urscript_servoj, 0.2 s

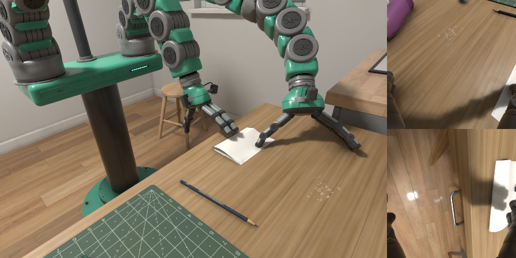R joints -9 15 -20 24 41 6 10, 671 14 742, 39 -2 -92, 92 -7 39, 126, tips 0 -102 126, 12 102 129, -12 101 129. L joints -10 26 9 9 39 17 4, 917 80 764, 40 -50 -77, -83 -56 -6, 126, tips 0 104 125, 12 -102 129, -12 -102 129. Camera 1058 -408 1099, -63 59 -51, 71 70 -6
servoj([-0.1618, 0.2609, -0.3551, 0.4252, 0.7143, 0.0984, 0.1827]) # right
rq_move(0) # right
set_thumb([0.000, -0.102, 0.126]) # right
set_index([0.012, 0.102, 0.129]) # right
set_middle([-0.012, 0.101, 0.129]) # right
servoj([-0.1692, 0.4472, 0.1504, 0.1558, 0.6823, 0.2993, 0.0741]) # left
rq_move(0) # left
set_thumb([0.000, 0.104, 0.125]) # left
set_index([0.012, -0.102, 0.129]) # left
set_middle([-0.012, -0.102, 0.129]) # left

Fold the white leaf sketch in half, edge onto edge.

servoj([-0.1785, 0.2632, -0.2955, 0.4470, 0.6899, 0.0702, 0.0972]) # right
set_thumb([0.000, -0.102, 0.125]) # right
set_index([0.012, 0.103, 0.129]) # right
set_middle([-0.012, 0.102, 0.129]) # right
servoj([-0.1740, 0.4437, 0.1510, 0.1648, 0.6910, 0.2850, 0.0396]) # left
set_thumb([0.000, 0.101, 0.127]) # left
set_index([0.012, -0.102, 0.128]) # left
set_middle([-0.012, -0.102, 0.128]) # left
